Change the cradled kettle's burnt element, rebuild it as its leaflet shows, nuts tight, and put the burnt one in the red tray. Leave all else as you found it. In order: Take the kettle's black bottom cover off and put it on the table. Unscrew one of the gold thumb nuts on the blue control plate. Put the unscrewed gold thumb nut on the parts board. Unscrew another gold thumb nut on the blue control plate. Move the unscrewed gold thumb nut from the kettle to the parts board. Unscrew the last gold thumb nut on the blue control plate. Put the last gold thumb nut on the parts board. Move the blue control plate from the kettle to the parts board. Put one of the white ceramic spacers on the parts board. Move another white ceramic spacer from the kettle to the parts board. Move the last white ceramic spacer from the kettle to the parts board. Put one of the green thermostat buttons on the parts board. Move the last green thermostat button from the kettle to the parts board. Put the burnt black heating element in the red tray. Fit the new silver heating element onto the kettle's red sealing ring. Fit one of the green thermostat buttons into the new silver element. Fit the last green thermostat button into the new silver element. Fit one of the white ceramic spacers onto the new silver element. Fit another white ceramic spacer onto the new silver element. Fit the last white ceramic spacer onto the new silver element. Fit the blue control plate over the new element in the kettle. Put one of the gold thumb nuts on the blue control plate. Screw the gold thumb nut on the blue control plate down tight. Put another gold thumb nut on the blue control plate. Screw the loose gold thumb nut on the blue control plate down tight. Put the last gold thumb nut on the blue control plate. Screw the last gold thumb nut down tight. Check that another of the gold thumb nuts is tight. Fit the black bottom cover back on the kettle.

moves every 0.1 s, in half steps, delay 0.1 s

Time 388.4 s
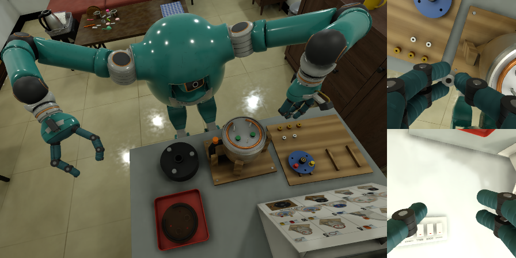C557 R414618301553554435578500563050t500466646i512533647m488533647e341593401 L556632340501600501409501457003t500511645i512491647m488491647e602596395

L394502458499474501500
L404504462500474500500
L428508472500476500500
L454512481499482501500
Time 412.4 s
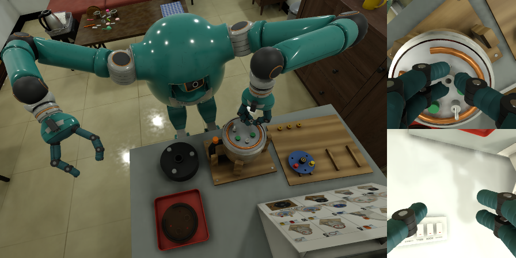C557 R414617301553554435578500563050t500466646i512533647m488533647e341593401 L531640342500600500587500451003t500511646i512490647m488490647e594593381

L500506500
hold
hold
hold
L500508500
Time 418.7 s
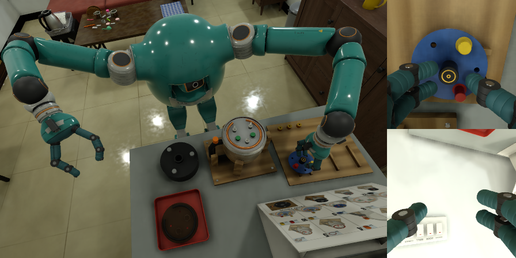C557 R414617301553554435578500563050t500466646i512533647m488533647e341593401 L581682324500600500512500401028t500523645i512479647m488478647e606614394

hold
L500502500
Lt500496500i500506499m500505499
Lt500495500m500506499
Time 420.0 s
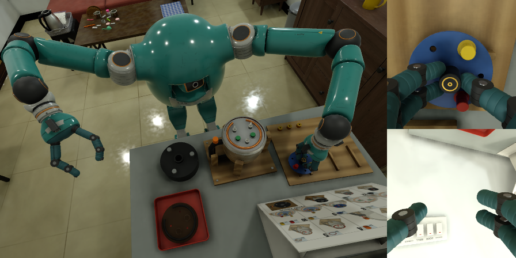C557 R414617301553554435578500563050t500466646i512533647m488533647e341593401 L581684324500600500512500401013t500516645i512486647m488486646e606614394

L500496500
L500492500
L500488500
L500484500
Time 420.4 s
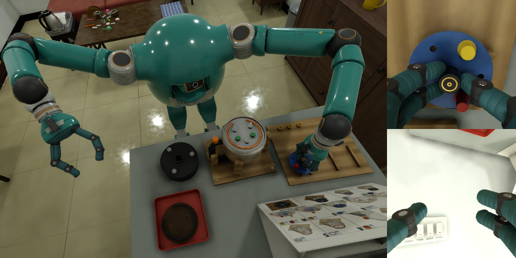C557 R414617301553554435578500563050t500466646i512533647m488533647e341593401 L581683324500600500512500401013t500516645i512486647m488486646e606613394

L500478500
L500476500
L500484500
hold
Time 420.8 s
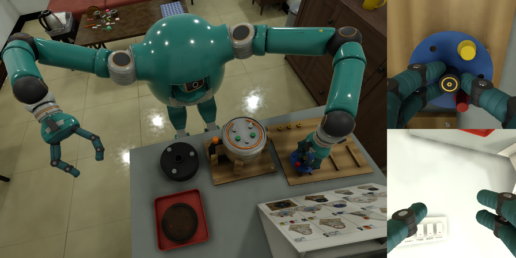C557 R414617301553554435578500563050t500466646i512533647m488533647e341593401 L581679324500600500512500401013t500516645i512486647m488486646e606612394

hold
hold
L500476500
L500446500
L500416500
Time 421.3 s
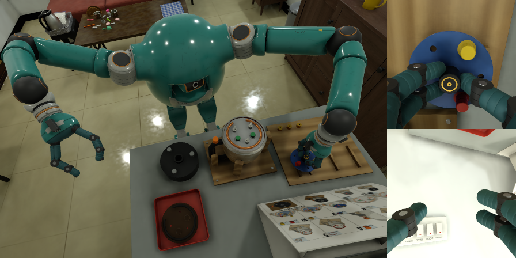C557 R414617301553554435578500563050t500466646i512533647m488533647e341593401 L581677324500600500512500401013t500516645i512486647m488486646e606612394

L499394499e493462501
L499384499
L496382501500498500500
L482386504t500488496i500510496m500508497
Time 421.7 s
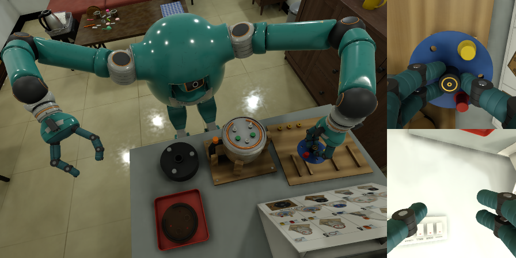C557 R414617301553554435578500563050t500466646i512533647m488533647e341593401 L581652324500600500512500401013t500516645i512486647m488486646e604603394

L460394508503498500500t500487495i500511496m500510497
L429422513503496500500t500485494i500512495m500511496
L402454520i500513495
L388480523501498499500e478480471
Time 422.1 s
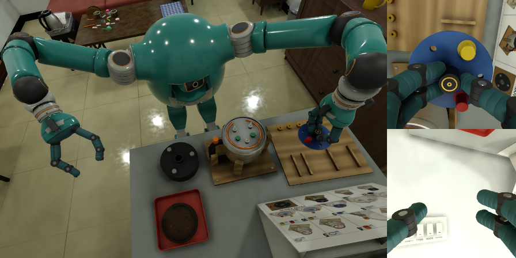C557 R414617301553554435578500563050t500466646i512533647m488533647e341593401 L572633326499600501514501401012t500515645i512486647m488486646e601599391

L384494524501496499500
L384500524
L385500526501496501500
L392502524
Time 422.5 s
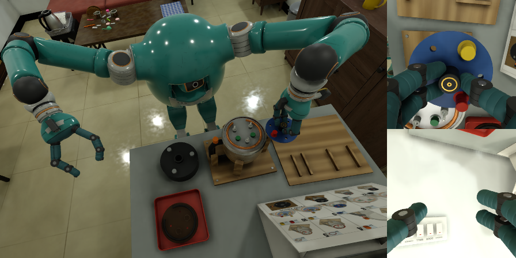C557 R414617301553554435578500563050t500466646i512533647m488533647e341593401 L547631331501600501517501401012t500515645i512486647m488486646e596595383

L402506520501498501500
L429514516501498501500
L459518509501498501500e485496484
L482512504
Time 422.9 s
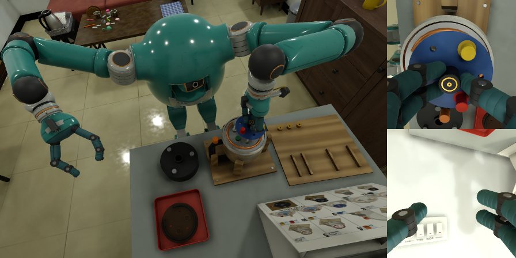C557 R414617301553554435578500563050t500466646i512533647m488533647e341593401 L527632336501600502519502402012t500515645i512486647m488486646e588593374

hold
L500502500
hold
hold
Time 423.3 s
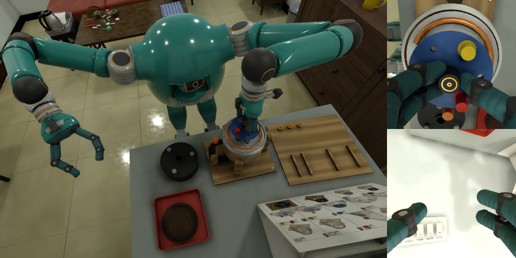C557 R414617301553554435578500563050t500466646i512533647m488533647e341593401 L524634336500600502519502402012t500515645i512486647m488486646e587593373

L501504499500498503500
L501508499
L503508500
L501508499
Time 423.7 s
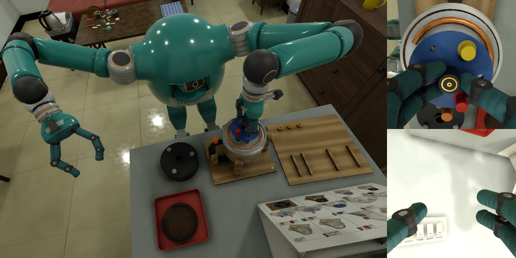C557 R414617301553554435578500563050t500466646i512533647m488533647e341593401 L525635336498600502520503402012t500515645i512486647m488486646e588594373

L500508500
L500506500
L500504500
L500506500
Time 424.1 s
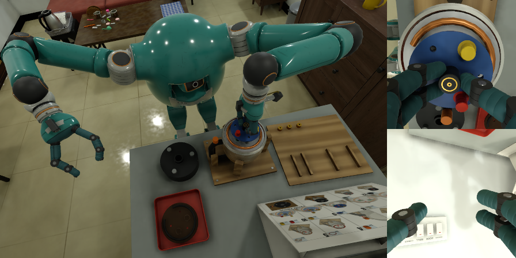C557 R414617301553554435578500563050t500466646i512533647m488533647e341593401 L525637336499600502520503402012t500515645i512486647m488486646e588594373

L500506500
L500506500
hold
hold
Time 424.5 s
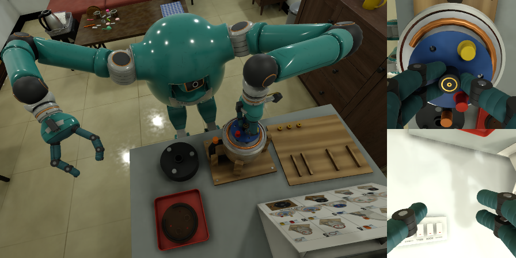C557 R414617301553554435578500563050t500466646i512533647m488533647e341593401 L525638336499600502520503402012t500515645i512486647m488486646e588595373

hold
L500506500
L500512500
L500512500
L500510500
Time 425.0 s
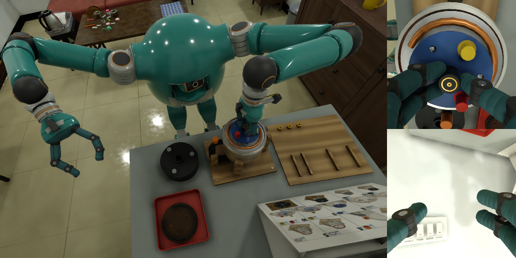C557 R414617301553554435578500563050t500466646i512533647m488533647e341593401 L525639336499600502520503402012t500515645i512486647m488486646e588595373

L500508500
L500508500
hold
Lt500489495i500510496m500509496
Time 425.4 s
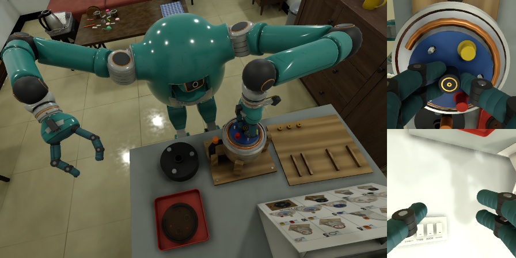C557 R414617301553554435578500563050t500466646i512533647m488533647e341593401 L525641336499600502520503402012t500515645i512486647m488486646e589596373

Lt500496499i500503499m500503499
Lt500501500i500499500m500499500
Lt500502500i500498500m500498500
Lt500503500i500497500m500497500
Lt500504500i500496500m500496500
Li500496500
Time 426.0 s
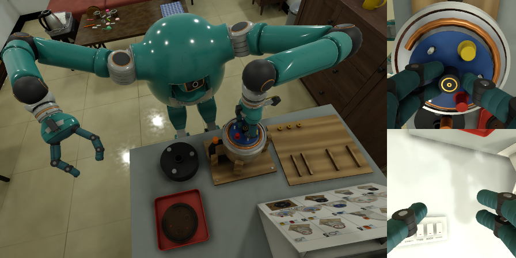C557 R414617301553554435578500563050t500466646i512533647m488533647e341593401 L525641336499600502520503402019t500519645i512483647m488483646e589596373

Lt500502500i500496500m500497500
Li500498500
hold
Lt500502500
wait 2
R522510514500488500500t500503500i500498500m500497500 L501492499
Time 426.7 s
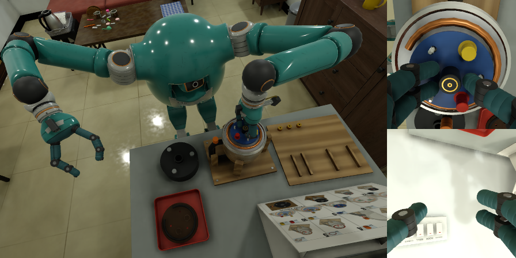C557 R414617301553554435578500563050t500466646i512533647m488533647e341593401 L525641336499600502520503402023t500520645i512480647m488480647e589596373

R548520532500476500500t500514497i500489498m500489498 L501484499t500502501
R566528542500466500500t500505499i500496499m500496499 L500474500
R576532546500460500500t500516496i500487498m500487498 L500468500
R586538548500456500500t500494501i500503501m500504501 L499470499
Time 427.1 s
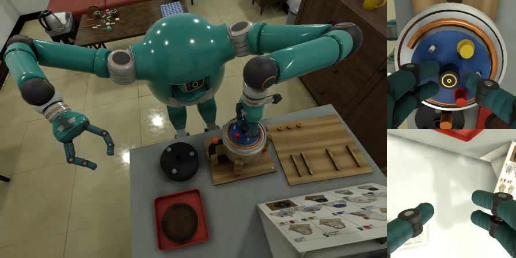C557 R425622309565554446564500577035t500475644i512527645m488526646e340596397 L525637336499600502520503402025t500522646i512480647m488480647e588594373

R593542549500454500500 L503476503t500496500i500503500m500503500
R601548546500450500500m500507501 L524486516500504500500t500490497i500507498m500507498
R604550543500450500500 L549496530500510500500t500497500i500503500m500503500
R606552536500450500500 L577500547500514500500t500489496i500509497m500508497
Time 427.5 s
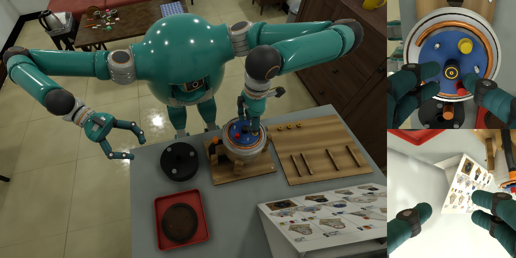C557 R446632320579554472533500594042t500470645i512529646m488529646e342599379 L528633338499600502518502402015t500516644i512484646m488484646e591594378

R603552531500452500500 L598500560500514500500t500502501i500499501m500499501
R597550522500456500500 L608500568500514500500e564506619
R590548515500460500500 L610504569500514500500
R578542508500464500500 L604518566499512499500
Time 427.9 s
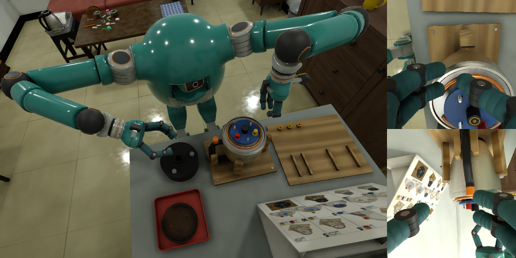C557 R466642326584554498502500600043t500469645i512530646m488530646e350603360 L547633350499600502508502400013t500515644i512485646m488485646e602595395

R564536502500472500500e557528424 L594540562500512500500
R534520500499484501500 L574574547500514500500
R511506500 L553602534499514499500
R500500500500500500500 L528618520499512499500
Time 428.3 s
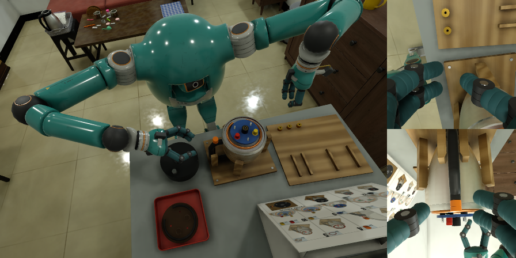C557 R479649328582555516481500598044t500469645i512530646m488530646e361610343 L568645363499600501497501400017t500517645i512484647m488484646e609599427

L511622509500510500500
L503620503500508500500
L501610501
L499586501
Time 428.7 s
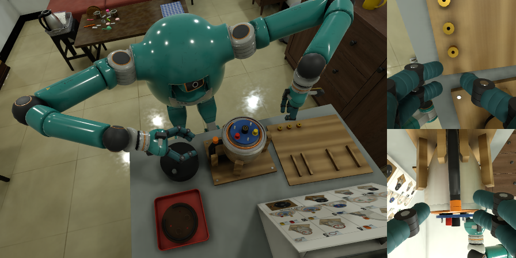C557 R479649328582554516481500598044t500469645i512530646m488530646e361610343 L571668365499600501491501400017t500517645i512483647m488484647e609600429

L499558501
L500530500
L500510500
hold
